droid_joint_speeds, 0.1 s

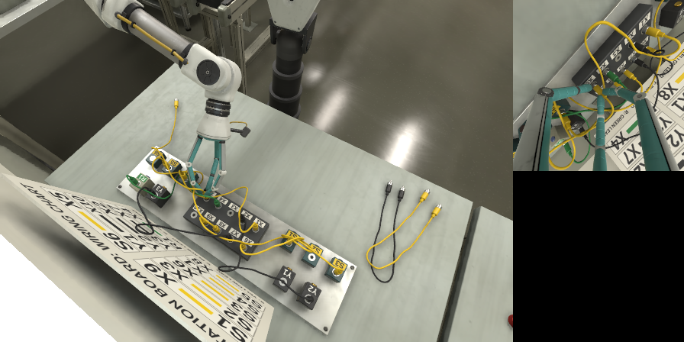R joints 94 26 -109 112 -143 68 -90, 605 12 71, 71 12 -69, 67 16 72, 18, tips 0 -22 199, 8 11 201, -6 9 200. Torso joints 393. Base. Camera 772 259 688, -40 -22 -89, -45 89 -2

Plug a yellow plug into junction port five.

[-0.02, 0.01, -0.01, 0.01, -0.03, 0.00, 0.02, 0.98, 0.000, 0.000, 0.000, 0.000, 0.000, 0.000, 0.000, 0.000, 0.000, 0.000, 0.000, 0.000, 0.00]
